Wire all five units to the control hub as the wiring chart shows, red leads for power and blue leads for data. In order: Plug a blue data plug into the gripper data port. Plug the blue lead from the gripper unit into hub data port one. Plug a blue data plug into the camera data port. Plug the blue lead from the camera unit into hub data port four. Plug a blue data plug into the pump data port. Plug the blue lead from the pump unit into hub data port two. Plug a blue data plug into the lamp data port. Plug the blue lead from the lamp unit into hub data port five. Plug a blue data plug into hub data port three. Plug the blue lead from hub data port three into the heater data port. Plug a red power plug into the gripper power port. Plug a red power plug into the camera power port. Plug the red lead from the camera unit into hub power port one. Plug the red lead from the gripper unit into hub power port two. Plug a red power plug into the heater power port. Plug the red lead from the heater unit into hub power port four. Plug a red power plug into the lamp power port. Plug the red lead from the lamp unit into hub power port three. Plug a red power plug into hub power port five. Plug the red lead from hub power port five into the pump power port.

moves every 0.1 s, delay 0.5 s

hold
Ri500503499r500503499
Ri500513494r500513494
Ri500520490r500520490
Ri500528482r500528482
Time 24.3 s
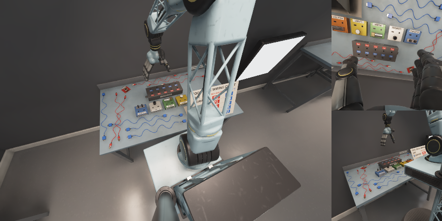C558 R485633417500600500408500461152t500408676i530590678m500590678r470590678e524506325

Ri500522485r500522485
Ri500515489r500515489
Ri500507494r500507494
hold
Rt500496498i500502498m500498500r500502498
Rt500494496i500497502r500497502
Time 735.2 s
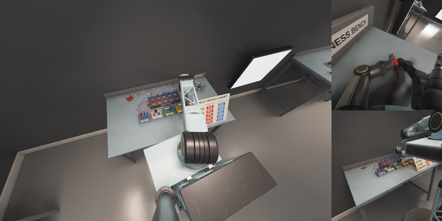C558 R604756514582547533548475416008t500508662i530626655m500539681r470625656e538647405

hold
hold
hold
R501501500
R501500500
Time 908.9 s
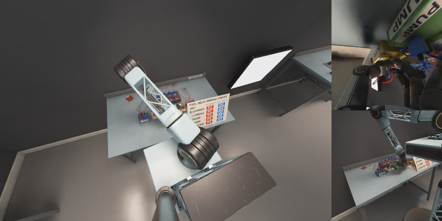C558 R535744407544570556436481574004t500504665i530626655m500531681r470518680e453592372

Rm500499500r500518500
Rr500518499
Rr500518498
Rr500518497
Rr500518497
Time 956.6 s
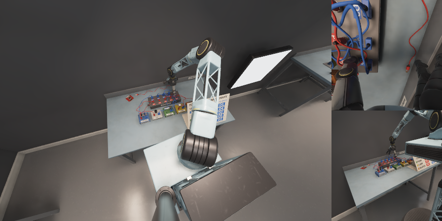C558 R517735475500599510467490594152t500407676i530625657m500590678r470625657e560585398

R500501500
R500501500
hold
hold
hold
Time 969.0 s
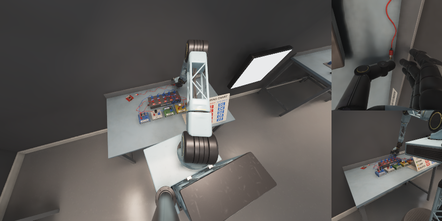C558 R532743497483583553475444579013t500510661i530569683m500546678r470558681e542585401

R500504502i500494499
Ri500494499
R499500501i500494499r500499500
Ri500495498
R500500500i500495498
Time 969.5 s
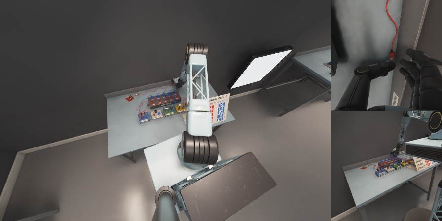C558 R532747499483582554475443579013t500510661i530561682m500546678r470550679e543590402

Ri500495498
R500501501i500496499
R499502502
R499504503
R499505503
R499505504
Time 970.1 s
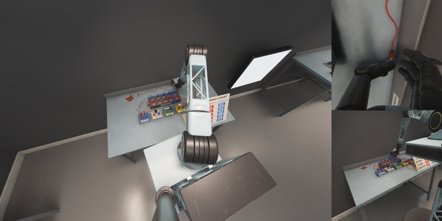C558 R531748500482582554475443579013t500510661i530551680m500546678r470547678e543591403

R499504504
R499503504
R499504503
R500504503
R500504503500500499500
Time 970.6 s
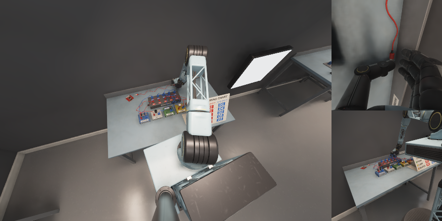C558 R531749501483582554475443579013t500510661i530547678m500546678r470547678e543593403

R499504504
R498505503
R499505502
R499505502r500502500
R500500500i500500499m500501500
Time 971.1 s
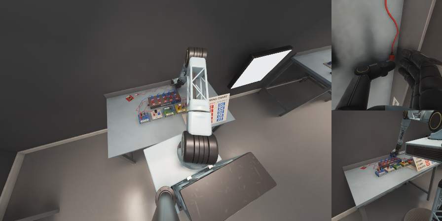C558 R530751503482582554475443579013t500510661i530547678m500546678r470547678e544597404

R499498500m500502500r500504499
Rm500502499
Rm500503499r500505499
Rr500506500
Rr500506501
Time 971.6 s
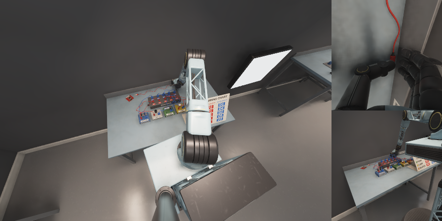C558 R530754504483582554475443578013t500510661i530546678m500546678r470545678e543599405

Ri500500501m500502501
R497499501499499501500r500504502
R495499500499499502500
R493499498499500504500
R490500496498500505500
R489501495497499506500
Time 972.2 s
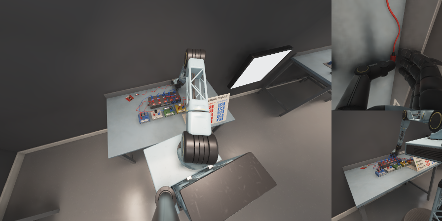C558 R531754504483582554475443579014t500510661i530546678m500547677r470547678e543599404

R490501495497499506500m500497500r500497498
R489503494497499506500m500498500r500498498e556519491
R487502495498499507500r500497498
R506498502501500498500e481493503
Re457481507
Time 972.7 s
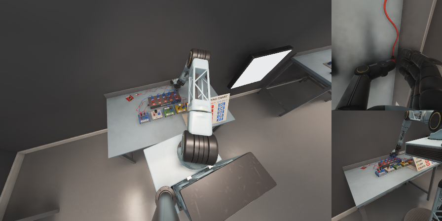C558 R528753503479582553479443580015t500510661i530547678m500548678r470549680e549599404

R502495504502500496500r500500501e465484506
hold
Rr500501501
hold
R496500499500500501500
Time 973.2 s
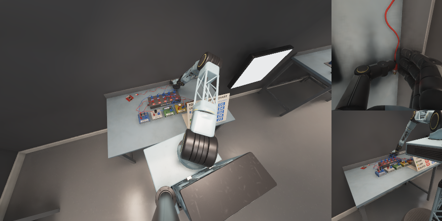C558 R523755501473582550481445581013t500510661i530546678m500547678r470546677e565605401

R496500498499500503500
R498501498499500504500
R496502497499500504500
R491502495498500505500e552528487
R493500497498500506500e561536483
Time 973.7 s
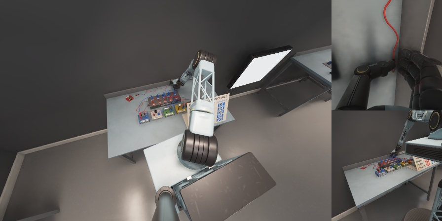C558 R525755502475582551480444581013t500510661i530546678m500547678r470547678e558602403

R498498498499500506500e551534483
R495498498500500506500e536528486
R491502496499500505500
R494499498499500505500
R497502497499500504500
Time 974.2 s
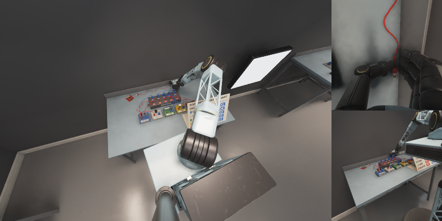C558 R523755500470582549485445582013t500510661i530546678m500547678r470547678e575609400

R498500499
hold
R499500499500500501500
hold
hold
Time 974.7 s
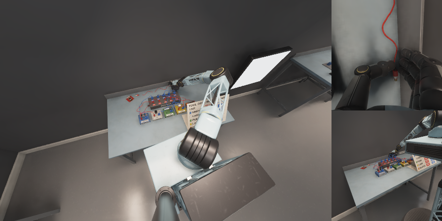C558 R520757499463580547490446583013t500510661i530546678m500547678r470547678e591625393

hold
hold
R499501500
R497501500
R497502500
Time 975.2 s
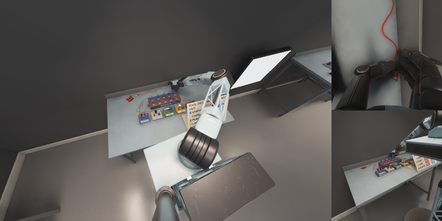C558 R519757499461579547491445583013t500510661i530546678m500547678r470547678e593628392

R498501501
R499501500
hold
hold
R500500500
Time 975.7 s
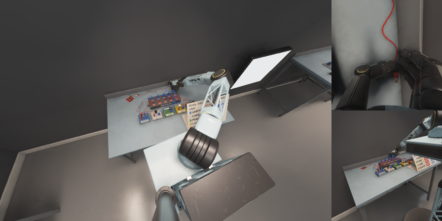C558 R518757499461579547491445583013t500510661i530546678m500547678r470547678e593628392

hold
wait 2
R499501500
R499502501
R499502501
R499502501
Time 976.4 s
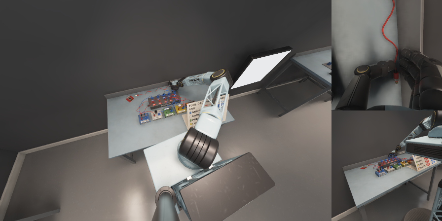C558 R518758499461579547491445583013t500510661i530546678m500547678r470547678e593628392

R499502500
R500502500
R500501500
R500502499
hold
R500502500
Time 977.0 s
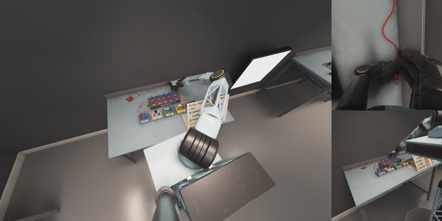C558 R518759500461579547491446583013t500510661i530546678m500547678r470547678e592629392

hold
Rt500500501
Rt500498504
Rt500497505
R500500500500500500500t500497505
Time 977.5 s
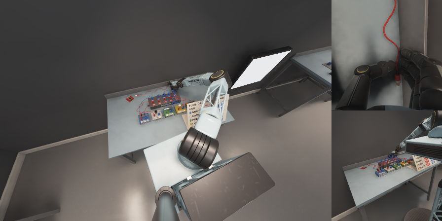C558 R518760499461579547491445583013t500510661i530546678m500547678r470547678e592630392

R500499499498500499500t500495506
R500499499497500499500t500494506
R500499498496500499500t500493505
R501499497496500499500t500493503
R501499496496500499500t500493501
R501500496496500499500t500494500
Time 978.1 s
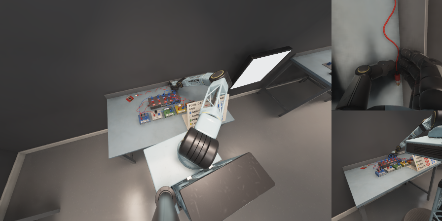C558 R518760500462579547491446583014t500509664i530546678m500547678r470547678e592630393

R501500496495500498500
R501499496495500498500t500496501
R501498497496500499500t500495502
R501498497496500499500t500496501
R501498497496500499500t500496501
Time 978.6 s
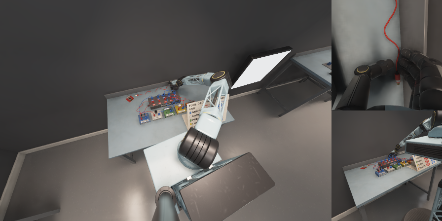C558 R518759498463583542489452587018t500505666i530546678m500547678r470547678e593631392

R500499497497500499500t500496500
R500499497t500496500
R500499498499500500500t500496501
Rt500496501
Rt500496500
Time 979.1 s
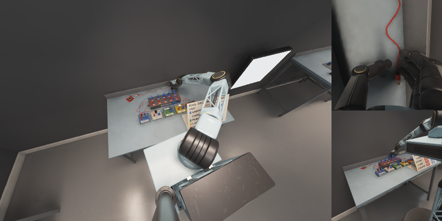C558 R519758496465587536488458590022t500502666i530546678m500547678r470547678e593631392

Rt500496500
Rt500496500
Rt500514497
hold
hold
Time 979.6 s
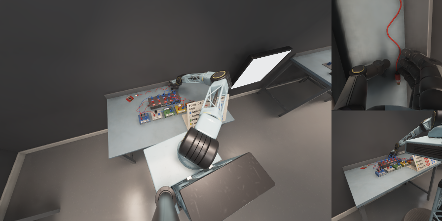C558 R519757495466588533488461591026t500497666i530546678m500547678r470547678e593631392

R500500500
hold
hold
hold
hold
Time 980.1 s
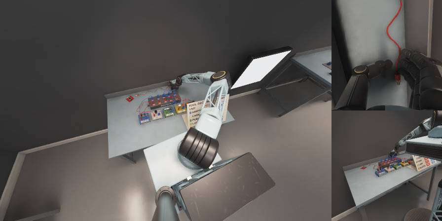C558 R519758495466588533488461591020t500503664i530546678m500547678r470547678e593631392

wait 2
R500499501
R499498502
R500498502500500499500
R502498503501499499500
R504499503503498498500
R507500503503498498500
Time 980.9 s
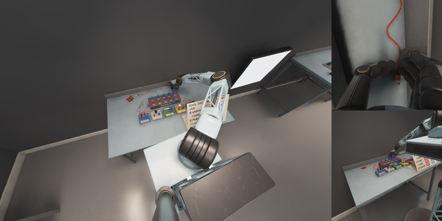C558 R519758495466588533488461591014t500510663i530546678m500547678r470547678e593631392

R509500503504498497500
R511501504505497497500
R512501504506497497500
R513502504506497496500
R513501504506496496500e497490502
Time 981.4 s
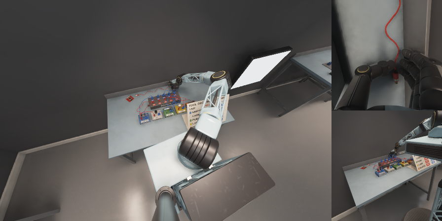C558 R520757497467588534486460591014t500510663i530546678m500547678r470547678e593630392

R512502504505496496500
R511502504505497496500
R509504503505498497500
R508501504504498497500
R507501502503498498500
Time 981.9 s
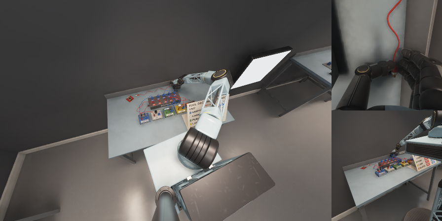C558 R526758499470586540479453586014t500510663i530546678m500547678r470547678e594628392

R506501502503498498500
R504500502
hold
hold
hold
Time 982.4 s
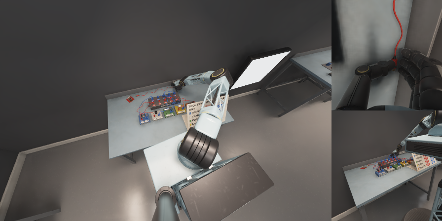C558 R531761501473584546471447580013t500510663i530546678m500547678r470547678e592627393

R499501500
R498502500
R498502500
R498502500
R499502500
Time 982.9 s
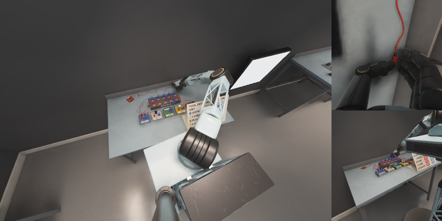C558 R533761502474584548469446578013t500510663i530546678m500547678r470547678e592626393

hold
hold
hold
R500500499
Rm500488500
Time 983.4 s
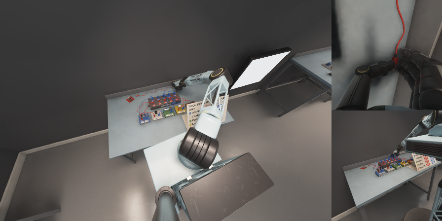C558 R532762502474584548469446578013t500510663i530546678m500547678r470547678e591626393

R500500500m500490501
Rm500490501
Rm500491501
Rm500490501
Rm500489500
hold
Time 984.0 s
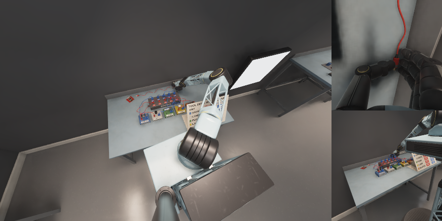C558 R532763502474584548469446578012t500510663i530546678m500545678r470547678e591627393

hold
hold
hold
Rm500511500
Rm500514500
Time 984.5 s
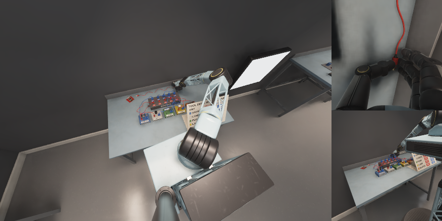C558 R532762502474584548469445578006t500510663i530546678m500539681r470547678e591626393

Rm500515500
Rm500506499
Rm500497499
Rm500493499
Rm500494500
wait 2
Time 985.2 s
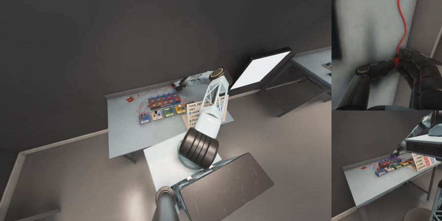C558 R532763502474584548469446578017t500510663i530546678m500550681r470547678e591627393

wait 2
R499501499499500499500
R499501499498500499500
R499501500
R500501500
hold
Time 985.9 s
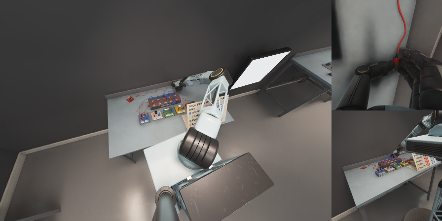C558 R532763502474584548469446578012t500510663i530546678m500545680r470547678e591627393

hold
Rt500499501m500484498
Rm500486499
Rm500485499
Rm500484498
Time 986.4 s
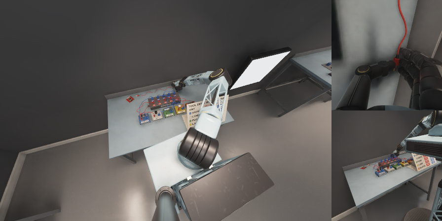C558 R532763501474585546468447579011t500511662i530546678m500545680r470547678e591627393

Rm500484497
hold
hold
hold
hold
R500501499
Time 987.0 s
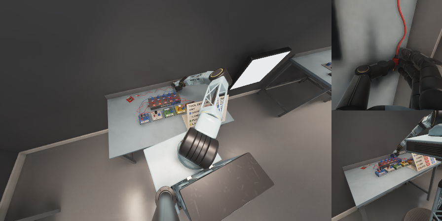C558 R532763502474585547469447579006t500510663i530546678m500539681r470547678e591627393

hold
R500500499
R500499499
hold
R500498500
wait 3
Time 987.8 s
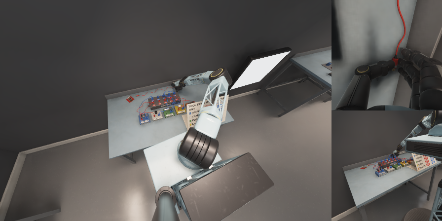C558 R532763502474585547469447579006t500509663i530546678m500539680r470547678e591627393

R501500500500500498500
R503499501501500497500
R506499502501500495500
R507498502502500494500
R508498502502500493500
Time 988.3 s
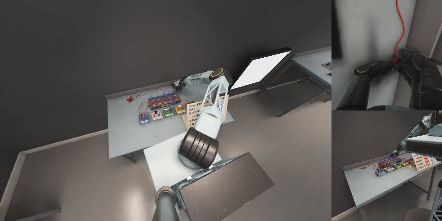C558 R532762501474585546468447579006t500508664i530546678m500537680r470547678e591627393

R509497502503500492500e481483508
R510498503503500492500
R509497504503500492500
R510498502502500492500
R509498503503500492500
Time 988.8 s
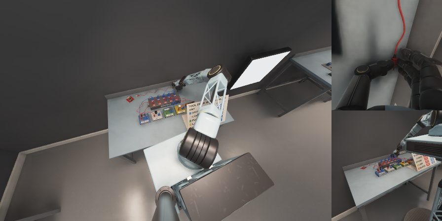C558 R534762502480585548465448578006t500507664i530546678m500537680r470547678e586621396

R509498503503500492500
R510499502503500493500
R512498502502500494500
R514498501502499495500
R515498501501497496500
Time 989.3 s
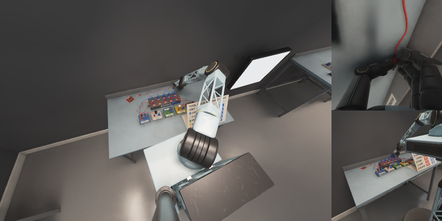C558 R539761504490585552459449575006t500507664i530546678m500537680r470547678e582617397

R518500500501496498500
R520499499500495500500
R523500498499494501500
R524499498499494502500e507492496
R523500497499493502500
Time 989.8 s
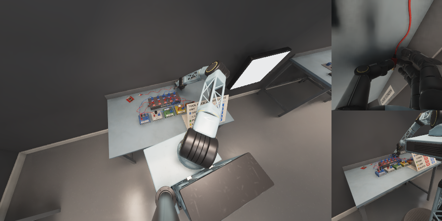C558 R546759505501583556451452573006t500507664i530546678m500537680r470547678e583617397

R524501497498493502500
R523500498498493502500
R523499498499494502500
R525499498499494502500
R526499497498493503500e481495507
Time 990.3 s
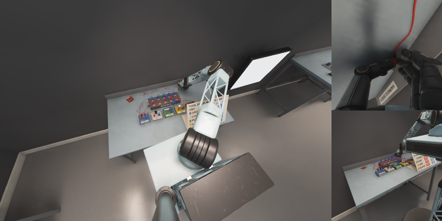C558 R557759504496583556444452568006t500507664i530546678m500537680r470547678e586614395

R522500497498493503500
R521501495498494502500
R523502492498494502500
R523501492497493502500e501506501
R522501491497493502500
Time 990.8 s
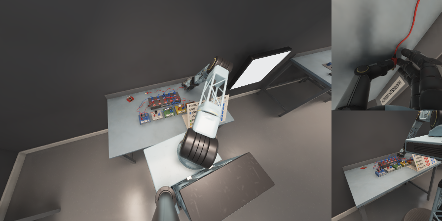C558 R570759503486584553438451561006t500507664i530546678m500536680r470547678e581608397

R521501491497493502500
R523503489497494503500
R522500491497494503500
R521500491497493503500
R520501491497493502500
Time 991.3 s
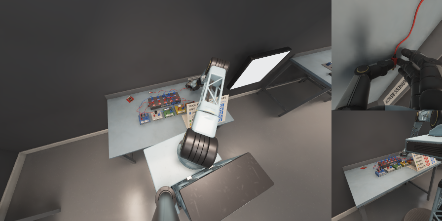C558 R580760500476585548434450556006t500507664i530546678m500536680r470547678e579610398

R522501490497493502500
R522500491497493503500
R522501491497493503500e508521496
R521502492497494503500
R520501491497494502500
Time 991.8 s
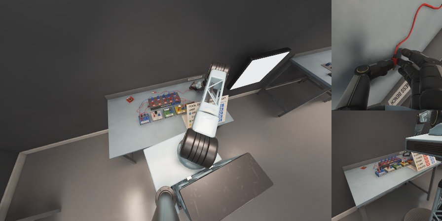C558 R592762495466586539429450549006t500507664i530546678m500536680r470547678e584617397

R520499491497494502500
R519501491497494502500
R515502493498495502500
R511501496499497502500
R505500497499498501500
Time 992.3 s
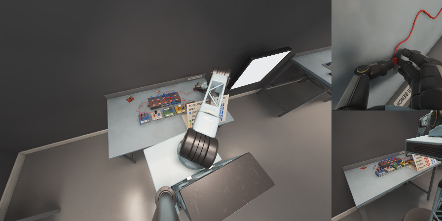C558 R603760490459586530425449543006t500507664i530546678m500536680r470547678e589624394

R501500499
hold
hold
hold
hold
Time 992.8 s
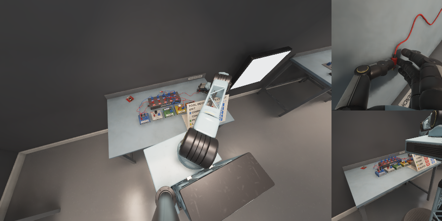C558 R612760485453585522423448538006t500507664i530546678m500536680r470547678e594634391

hold
R500500500
R500501500
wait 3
Rt500501500i500517500m500516501r500517500
Rt500500499m500517501
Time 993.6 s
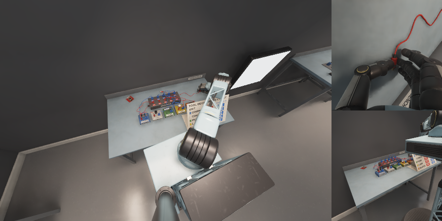C558 R613760485452585520423448537006t500507664i530546678m500536680r470547678e594636391

Rt500499500i500517499m500517501r500517499
Rt500499500i500517498m500512498r500517498
Ri500517497m500505498r500517497
Ri500517497m500501497r500517496
Ri500517495r500517495
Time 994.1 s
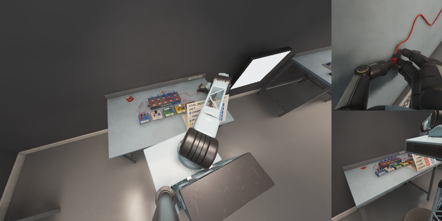C558 R613761485452585520423448537007t500507664i530549679m500538680r470549679e594636391

Ri500517495m500499499r500517495
Ri500515495r500514495
Ri500511496r500511496
Ri500509497r500508497
Ri500507498r500506499
